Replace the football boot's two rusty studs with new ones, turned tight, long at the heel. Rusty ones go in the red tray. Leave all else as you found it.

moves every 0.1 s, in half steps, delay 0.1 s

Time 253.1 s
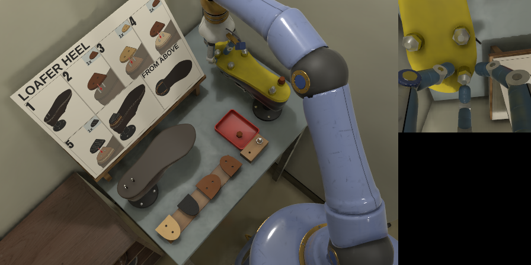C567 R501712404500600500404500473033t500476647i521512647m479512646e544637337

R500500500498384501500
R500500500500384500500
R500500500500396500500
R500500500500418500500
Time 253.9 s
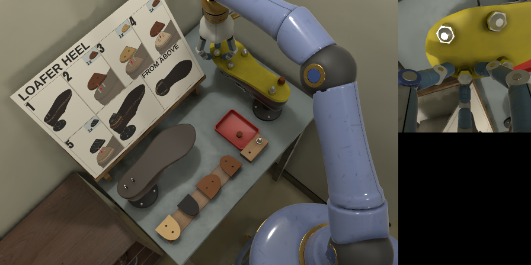C567 R500712404500600499495500400033t500476647i521512647m479512646e549640340

Rt500503500i498499500m502499500
Rt500505500i496498500m504497500
Rt500505500i496497500
Rt500505500i496497500m504497500
Rt500505500i495497500m504498500
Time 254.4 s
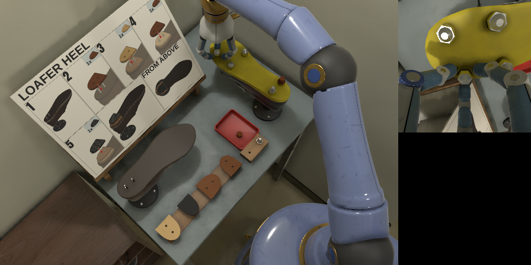C567 R500712404500600499495499400024t500481647i518510647m482510647e549640340

Rt500505500i495498500m504498500
Rt500505500i495498500m504498500
Rt500500499i499500500m505498500
Rt500503498i496497498m504498498
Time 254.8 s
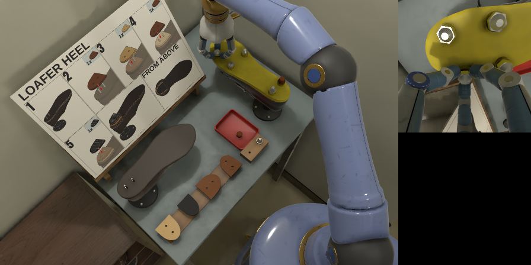C567 R500712404500600500495500400017t500484647i515508648m486508647e549640340

Rt500507496i492495495m507496495
R500500500500504500500i491495495m507496495
R500498500500522500500m507496496
R500498500500548500500
R500498500500580500500
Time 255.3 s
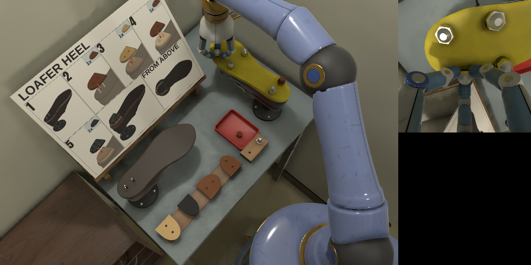C567 R500712404500600499484499401015t500485646i514507647m486508646e548640339

R499498498500602500500t500507497i490496495m508494496
R499498498500612500500t500507497i489496494m508493495
R500498500500616500500t500508497i487496494m508492495
R500498500502614499500i488497495
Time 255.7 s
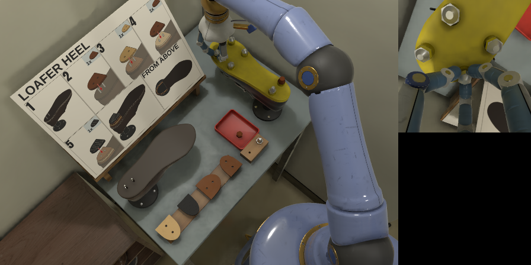C567 R501712405500600499422499437013t500486646i514506646m488508646e546638338

R500498500502616499500
R500498500500616500500e490496495
R500498500500616500500
R500498500500618500500
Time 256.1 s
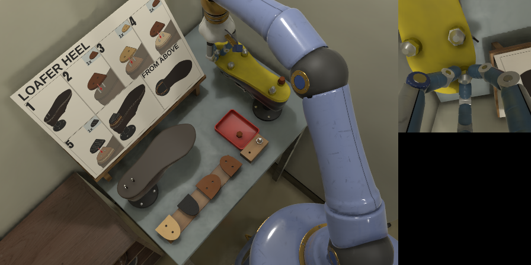C567 R501712405500600500401500516013t500486646i514506646m488508646e543636336

R499498498500616500500i487498494m507492495
R500500500500616500500
R500500500500614500500
R500498500500616500500
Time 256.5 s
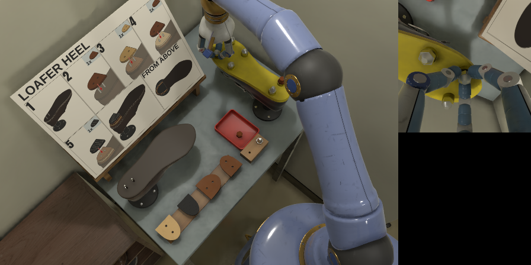C567 R501712404500600500437500578013t500486646i513507646m487508646e540636334

R503498501500612500500
R503498501500594500500
R500498500500568500500
R500498500500538500500
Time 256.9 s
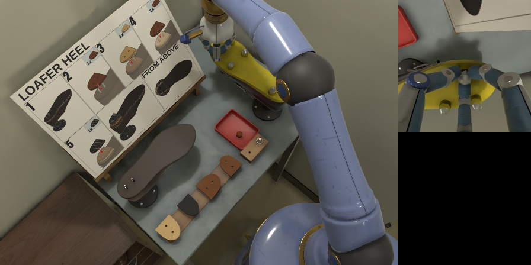C567 R501712404500600500509500600013t500486646i512507646m487507646e537635333

hold
Rt500505498i493498497m505494497
hold
hold
hold
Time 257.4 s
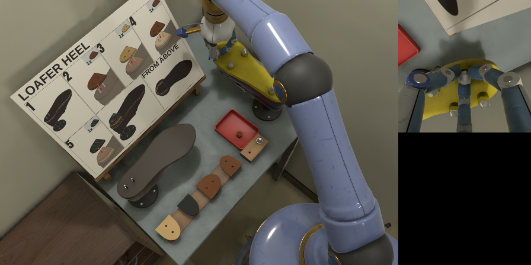C567 R501712404500600500525500597015t500485647i513508647m486508646e536635332

Rt500503498i496499498m503497498
Rt500501500i499500500m501500500
Rt500499500i501500500m499501500
Rt500498500i501501500m498501500
Rt500498500i502501500m498501500
Rt500497500i502502500m497501500
Rt500495500i504502500m497502500
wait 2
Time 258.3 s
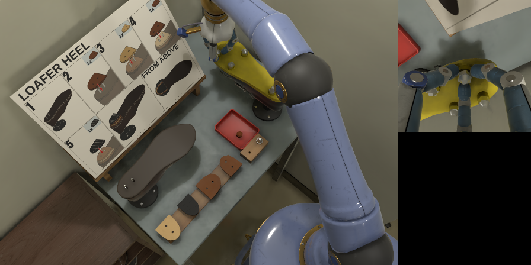C567 R501712404500600500525500597023t500480647i517509647m483510646e536635332

Ri501501500
R502500499500488500500
R502500499500466500500
R500498500500436500500
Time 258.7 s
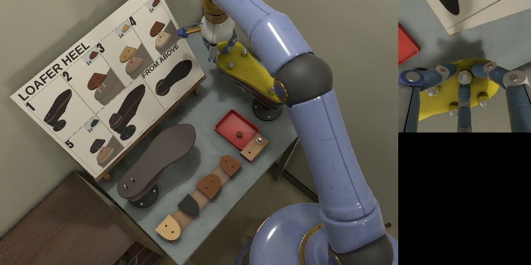C567 R501712404500600500523500597026t500479647i518510647m482510646e536635332

R500500500500408500500
R501500502500390500500
R500500500500384500500e522506513
R500500500500384500500
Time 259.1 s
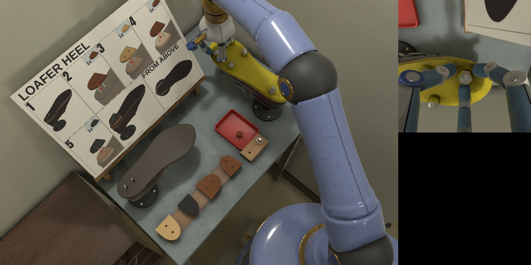C567 R501712405500600500454500589026t500479647i518511647m482510646e540636334

R500500500500386500500
R500500500500384500500
R500500500500384500500
R502500499498384501500
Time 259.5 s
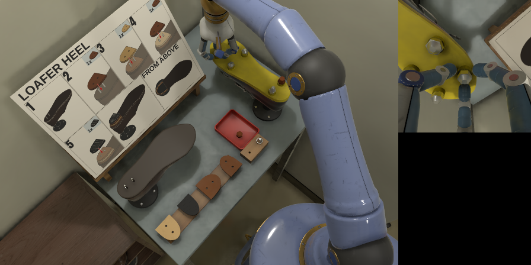C567 R501712405500600500406500535026t500479647i518511647m482510646e543636336

R499500498498384501500
R500498500500386500500
R500498500500384500500
R500498500500384500500
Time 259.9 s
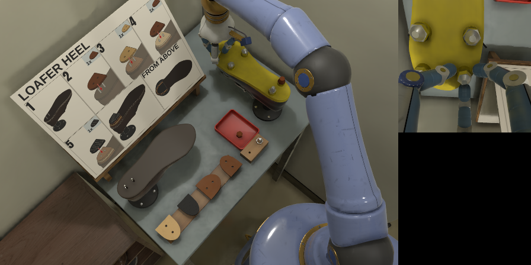C567 R501712405500600500411500454026t500479647i518511647m482510646e545638337

R500500500500384500500
R500498500501398502500
R500498500501420502500
R499500498500448500500
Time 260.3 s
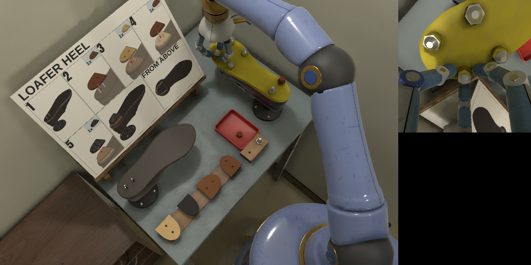C567 R500711404500600500472500404026t500479647i518511647m482510646e548639339

R499500498500476500500
R500500500
hold
hold
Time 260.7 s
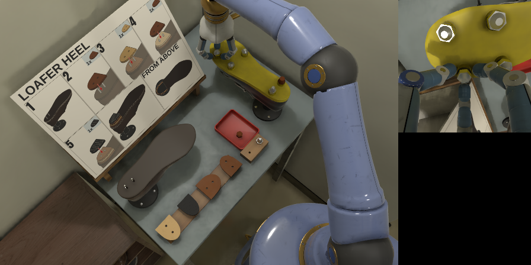C567 R500711404500600500495500400026t500479647i518511647m482510646e549639339

Rt500505500i496497500m504498500
hold
Rt500505500i496497500
Rt500505500i495497500m504498500
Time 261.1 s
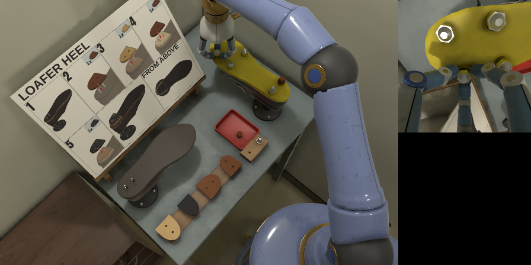C567 R500711404500600500495500400019t500483647i515509647m485509646e549639339

Rt500501500i495498500
Ri499500499m501499500
R500500500500512500500t500505497i494497496m505497497
R500500500500534500500t500510495i490494493m510495494e501502502
R499500498500564500500t500511495i488493494m511494494
